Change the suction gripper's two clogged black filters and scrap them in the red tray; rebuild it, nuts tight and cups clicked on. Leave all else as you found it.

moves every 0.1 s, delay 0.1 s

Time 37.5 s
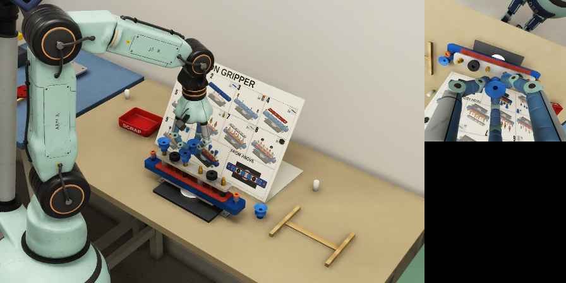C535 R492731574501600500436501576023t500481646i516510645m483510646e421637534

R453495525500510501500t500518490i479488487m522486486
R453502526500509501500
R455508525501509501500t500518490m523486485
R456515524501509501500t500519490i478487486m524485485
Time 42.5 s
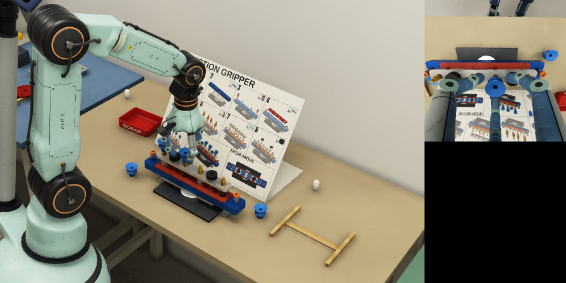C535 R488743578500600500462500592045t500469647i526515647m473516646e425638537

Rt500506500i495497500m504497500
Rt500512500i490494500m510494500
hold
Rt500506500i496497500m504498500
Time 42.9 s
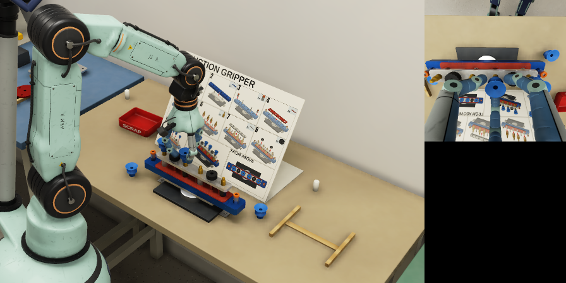C535 R488743578500600500462500592028t500479647i519511647m480511646e425638537

Rt500501500
Rt500508496i490494495m508495496
R500500500t500515493i482490490m517490491
Rt500517491i479488487m520488488
Rt500515493i482489490m517490491
Rt500512495i485491492m514492493
Rt500513494i483491491m515491492
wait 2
R500491500m515492492
R498482502500499500500
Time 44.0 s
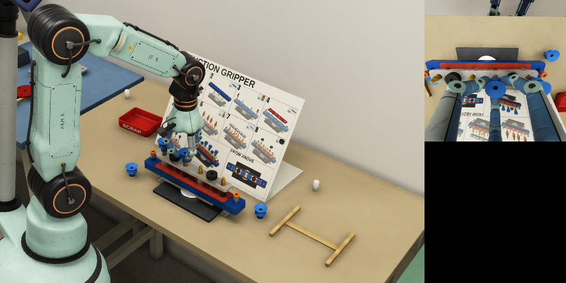C535 R488743578500600500462500592023t500481646i517510646m482510645e425638537

R492475509500496500500
R486473518500492500500
R480477527500488500500i483490490m517491491
R474485534500484501500t500515492i480488488m519490489
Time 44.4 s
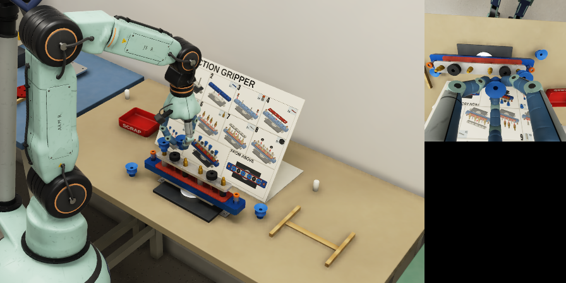C535 R485733583501600500456501590023t500481646i517510646m482510646e422637533

R471494537500483501500t500517491i478487486m521488487
R471502538501483501500t500518490i477486485m523488486
R473514537501483501500t500519490i476486484m524487485
R474524535501484501500
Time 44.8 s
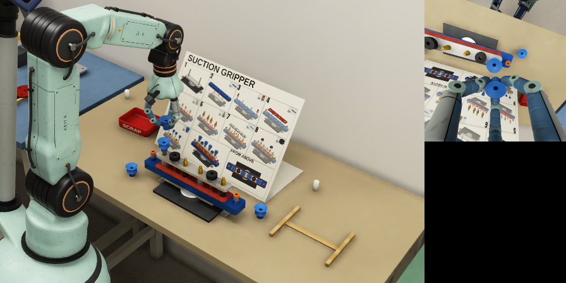C535 R473730598501600500435501576023t500482646i517510646m483510645e425638533

R479535529500487501500
R485542521500491500500
R490548513501494500500
R495550506
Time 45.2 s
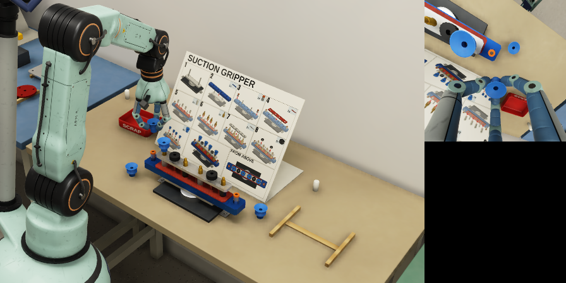C535 R464744611501600499422501562022t500482645i517510646m483510645e431639543

R499551502
R500547500
R500538499
R500526499
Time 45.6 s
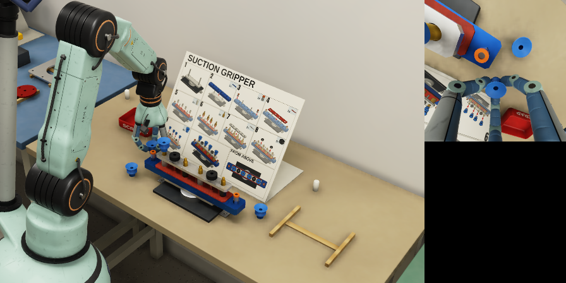C535 R463765613500600500420500560022t500482645i517510646m483510645e437643555

R500513499
Rt500516492i478487487m521489488
Rt500513494i483490490m517491491
R500500500
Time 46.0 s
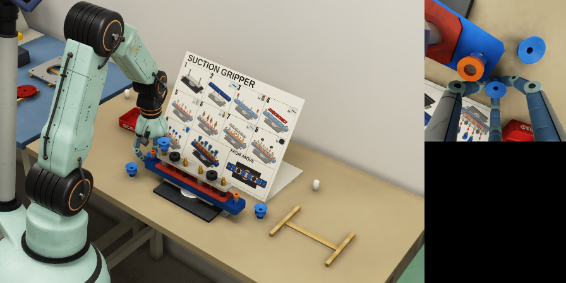C535 R463772612500600500420500560023t500482646i517510646m483510645e439645559

Rt500510496i487492494m513493494
Rt500504498i495497498m505498498
Rt500499500i501501500m499500500
Rt500497500i502502500m497501500
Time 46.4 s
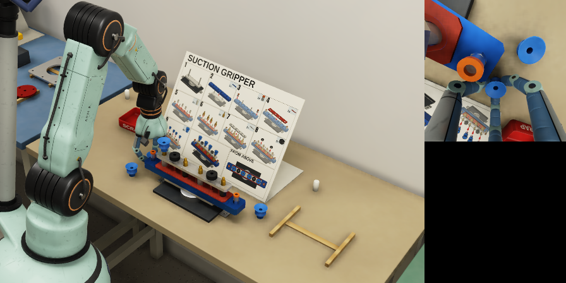C535 R463772612500600500420500560024t500481646i518510646m482510646e439645559

Rt500495500i504502500m496502500
Rt500491500i507504500m492505500
Rm494504500
Rm496502500
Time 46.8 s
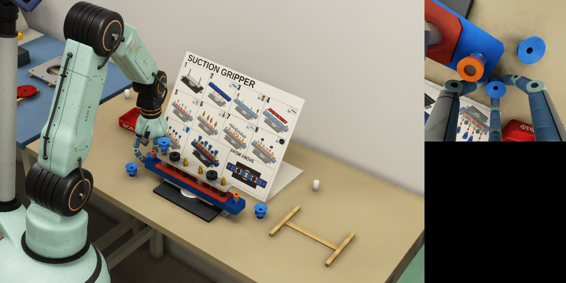C535 R463772612500600500420500560038t500473646i523513646m476514646e439645559

Rm499501501
Rm500500501
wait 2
R500489500t500499500i501501500m499500500
R500477500
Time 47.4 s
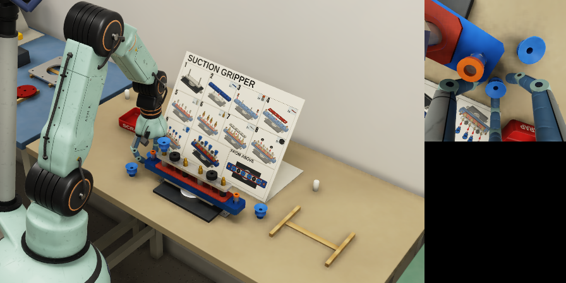C535 R463772612500600500420500560044t500471646i526515646m474515647e439645559

R501465498
R502457497500502500500
R503453493500505501500
R505453489500507501500
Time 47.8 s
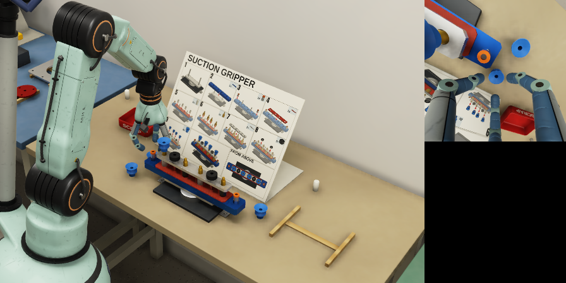C535 R463758612501600500421500562045t500470646i527516646m473515647e435641549

R507456484499511500500
R509459480499514500500
R511467477499516500500
R512477476499516500500
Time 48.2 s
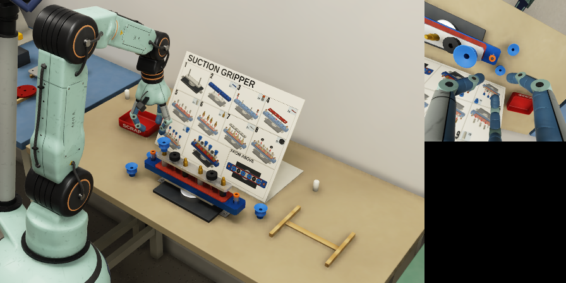C535 R467736604500600501434500575046t500470646i527516646m473515647e426638534

R512489476499516500500
R511500477500516500500
R509514481500514500500
R507524485499511500500
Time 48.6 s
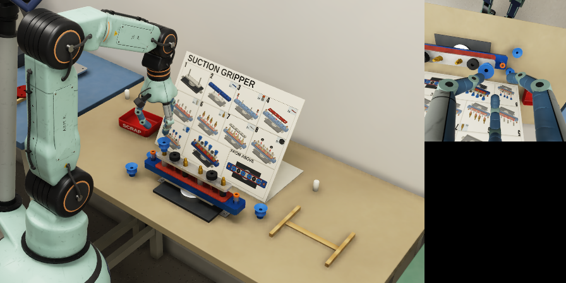C535 R471733594500600501454499589046t500470646i527516646m473515647e422637530

R505526491499506500500
R502521496
R500512499500501499500
hold
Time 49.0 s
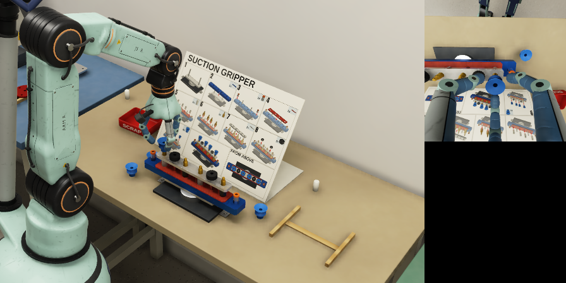C535 R473743590500600500461500592046t500470646i527516646m473515647e424637533

R500500500500500500500
Rt500505500i496497500m506497500
Rt500511500i490494500m510494500
hold
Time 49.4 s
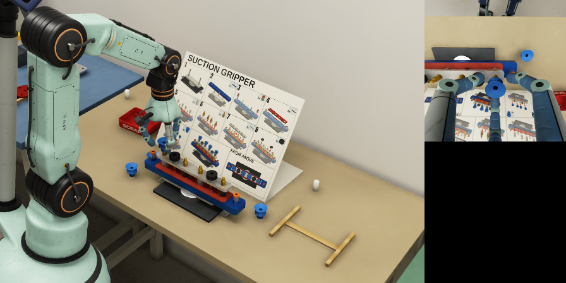C535 R473743590500600500462500592044t500470646i526515646m474515647e424637533

Rt500504500i496498500m505497499
Ri499499500m502500499
Rt500505498i493496497m509495496
Rt500511495i486492493m516491492
Rt500509496i489494494m513493493
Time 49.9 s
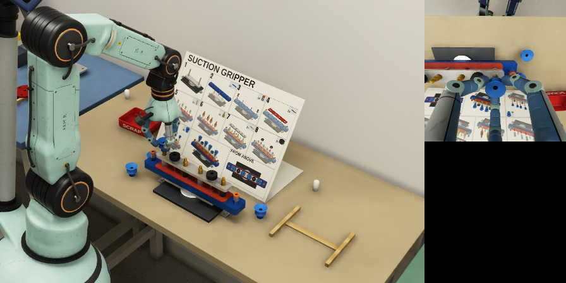C535 R473743590500600500462500592024t500480646i517510646m482510646e424637533

Rt500510496i487493493m515492492
Rt500512495i485492492m518490491
Rt500513494i483491491m519490490
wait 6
R499490500
R498482501
R493482506m519490489
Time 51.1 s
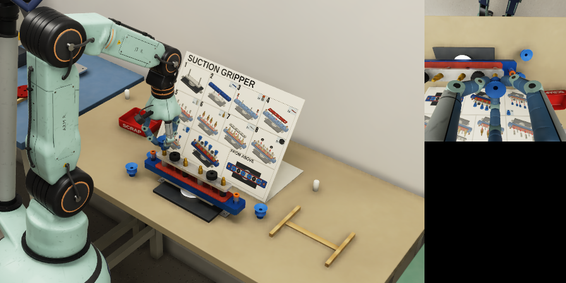C535 R473741590500600500462500592023t500481645i517510645m482510646e423637532

R487489514i483492491
R480502523
R474514529
R471524531t500513494i482491490m520489489
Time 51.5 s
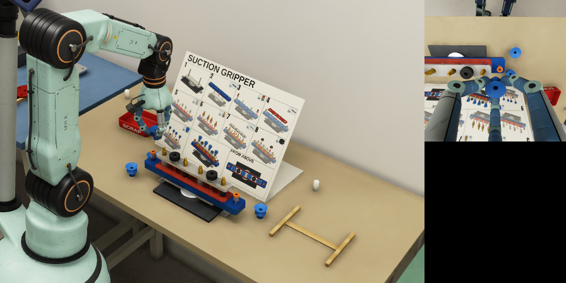C535 R466738598500600500462500592023t500481645i517510645m482510646e424637531

R472531530t500515492i479490488m523488486
R474537528t500517491i477488486m525487484
R478541525500499500500t500518491i476488485m526486483
R482544520
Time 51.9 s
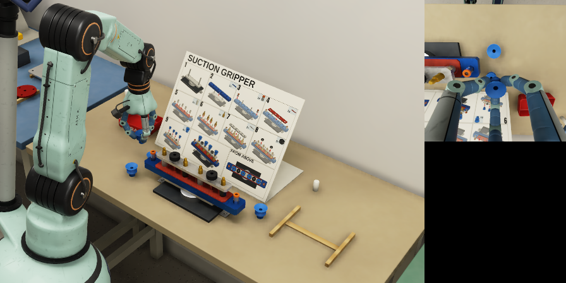C535 R455752610500600499461501592023t500482645i517510645m483510646e431639542

R486545515
R492537508
R497527503
R500513501
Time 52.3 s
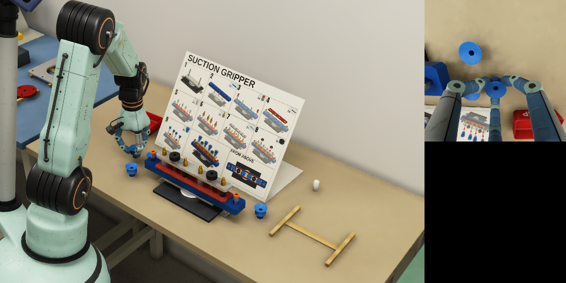C535 R450769616500600499461501592022t500482645i517510645m483510646e435643557

R500504500t500515493i479490488m524488486
Rt500511495i483493491m519490489
hold
Rt500509496i487494494m515492493
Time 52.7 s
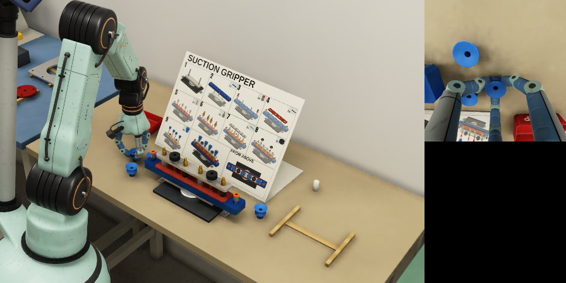C535 R450771616500600500461500592023t500481645i517510645m483510646e436644560

Rt500503499i495498498m505497498
Rt500499500i501500500m499501500
Rt500497500i502501500m498502500
Rt500495500i504502500m496502500
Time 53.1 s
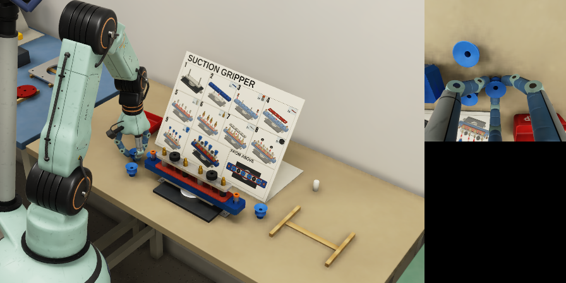C535 R450771616500600500461500592026t500480646i519510646m481511647e436644559

Rt500491500i507505500m493504500
hold
Rt500495501i504503501
Rm499501500
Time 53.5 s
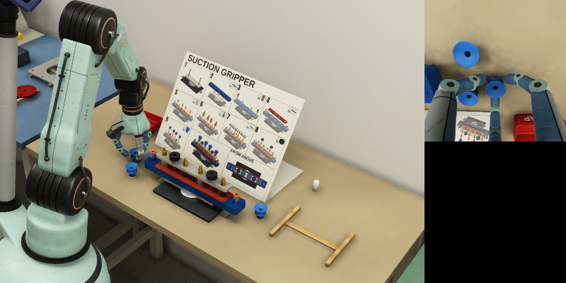C535 R450771616500600500461500592042t500471646i525515646m475514647e436644559

hold
hold
R500489499500503500500
R502476498500507500500t500506500i495497500m505497500
R505464494500520500500t500505498i495497498m505497498
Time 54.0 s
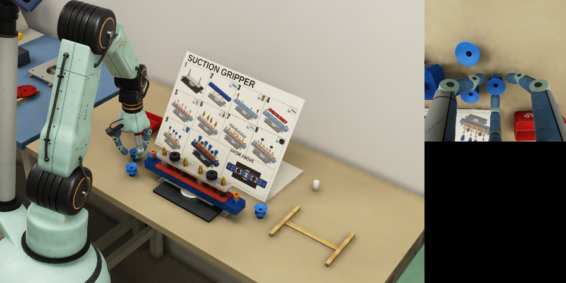C535 R450768616500600500464500593043t500470647i526515647m474515647e436644558

R509458491500535500500t500519492i477486488m523487488
R512462488500545500500t500504500i496498500m504498500
R514470486500551500500i500500503
R514477486499554500500t500496505i505503506m495503506
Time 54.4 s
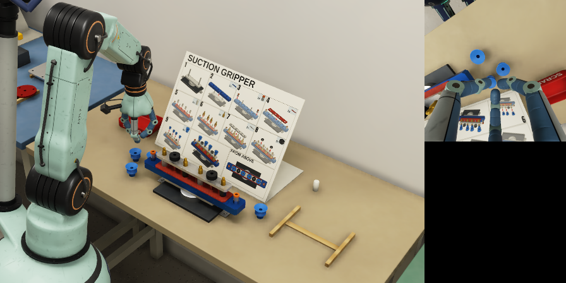C535 R454752611500600501518499598016t500482644i513507643m487508643e432640545

R514482487499555500500t500502500i497498500m502499500
R514486487499554500500t500520490i475486484m524486485
R514488486499553500500t500501500i499499500m501499500
R514489486499554500500t500508497i490494495m509494495
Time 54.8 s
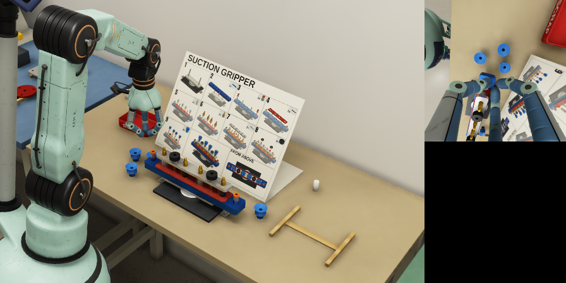C535 R460744605500600500584500554000t500490642i506503641m494503641e429638538

R514491486500554499500t500491505i510507506m491506506
R514493486499554499500
R514495486499554500500t500493503
R515497486499555500500
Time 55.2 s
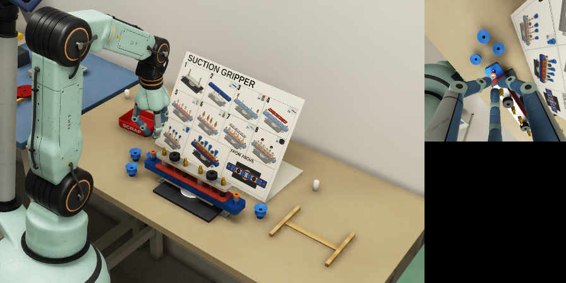C535 R466741599500600500597500475016t500483646i513508646m486508646e426638534

R514498486499553499500
R513499486499553499500i501500500
R514500486500555499500
R514502486500554499500
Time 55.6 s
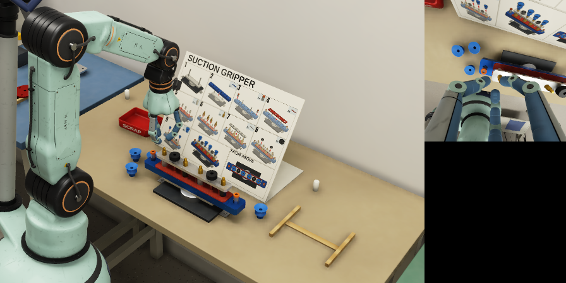C535 R472740593500600500549500413020t500482647i516509647m485509647e424637533

R514504486499554500500
R514508487499554500500
R514512487499552500500
R510516490499539499500
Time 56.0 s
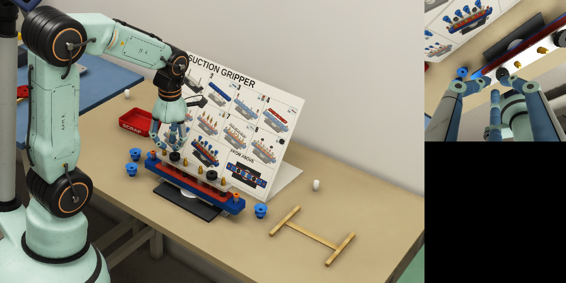C535 R479743586499600500461500408020t500482647i516509647m485509647e424638535

R506516494499523499500
R502510498500510500500
R500506500
hold
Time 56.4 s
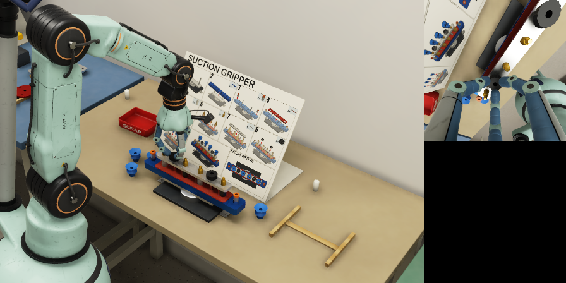C535 R481746584500600500442500419020t500481647i514508645m484509647e425638536

Ri503502503
R500505500500495500500
R500505500500475500500i504502504
R500505500500452500500
R500506501500441500500i506502504m501502500
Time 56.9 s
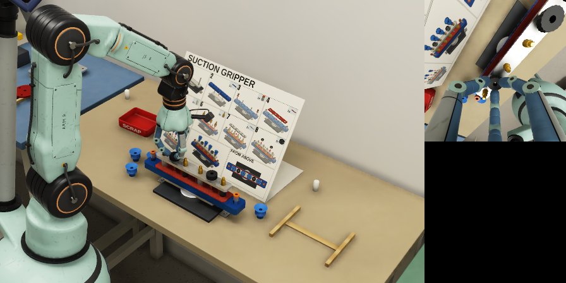C535 R481746584500600500455500411019t500481647i513509645m483508647e425638536

R499506501501438501500i507502504
R499506500501439501500i508502504m502502500
R499506500500439501500t500501500i508502505m502502500
R499506500500439501500i509503505m502503500
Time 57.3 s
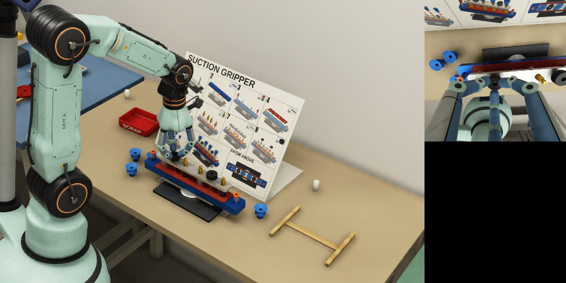C535 R481746584501600500550500413020t500481647i513508645m483508647e425638536

R500506500500438501500i509503505m502503500
R500506500500439501500i510503505m502502500
R499506500500438501500i511504505m502502500
R499506500500439501500
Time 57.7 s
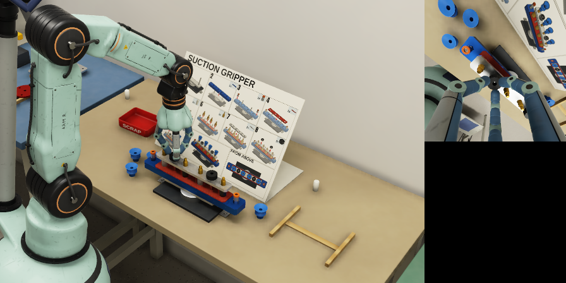C535 R481746584501600500597499474020t500481647i513508645m484510647e425638536

R500506500500438501500i512504506m502501500
R500506500499439501500
R500506500499439501500i512505506m501500500
R499506500499439501500i513505506
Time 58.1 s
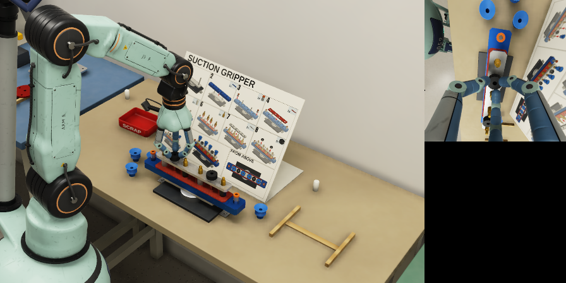C535 R481746584501600501580499560020t500481647i514508646m485511647e425638536

R500505500500439500500t500502500i507503502m500499500
R500503501500438500500i495498497
R499502501500438500500t500504499i494494496m501498500
R498501500500438500500t500504498i498493497m500498499
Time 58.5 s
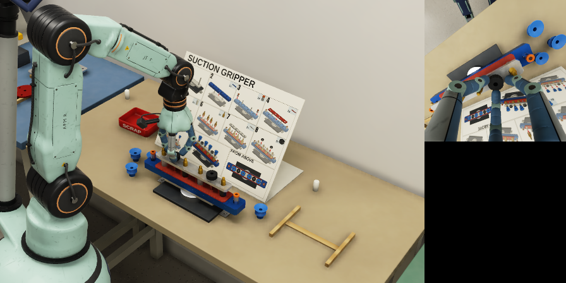C535 R481747584500600500504500600026t500479648i518516649m484511647e426638536

R499501500500439500500t500504498i498494497m500497499
R499501500500438500500t500504498i498493497
R500500500501439500500t500505498m502497499
R500500500501440500500i498492498
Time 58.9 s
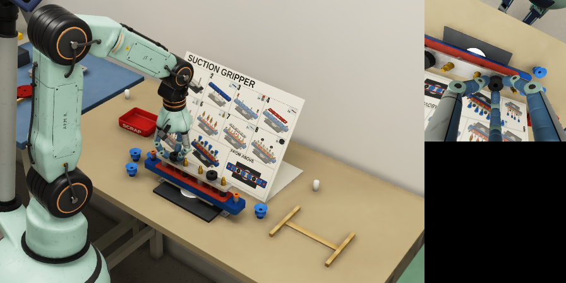C535 R481747585500600500423500564025t500480647i517513647m483510647e426638536

R500500500500440500500i497492498
R500500500500440500500
R500500500500445500500t500506498i495495498m504498499
R500500500500466500500i494496498
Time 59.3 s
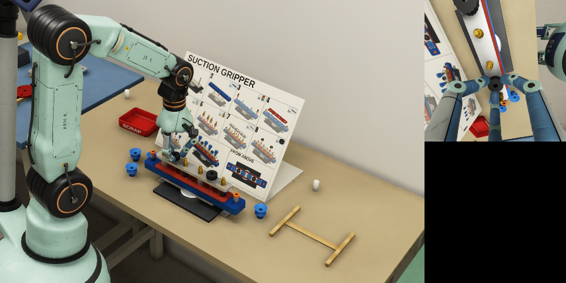C535 R481747584500600500402500479024t500480647i519508647m482510647e426638536

R499501500500487500500m505498498
Ri494497497m506498498
Rt500506497i493498497
R500500500t500503497i496500497m503500498
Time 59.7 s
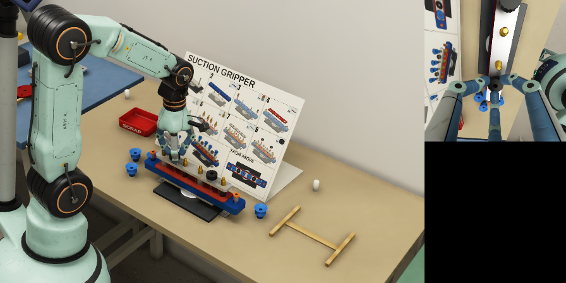C535 R481747584500600500414500450024t500481647i518507647m482509647e426638536

R499496500t500502498i496501498
R499491500500505500500t500502498m503500498
R500492500500525500500t500501498i497501498m503500498
R500498500500547500500t500498500i501502500m499501500
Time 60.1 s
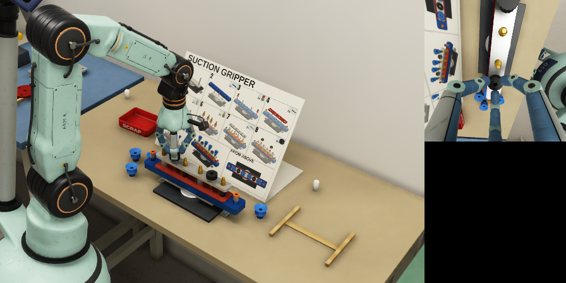C535 R481745584500600500412500452021t500482645i516509645m483510646e425638535

R500501500499557500500t500496502i504502502m497501501
R500500500499560500500
R500500500500560500500
R500500500500560500500
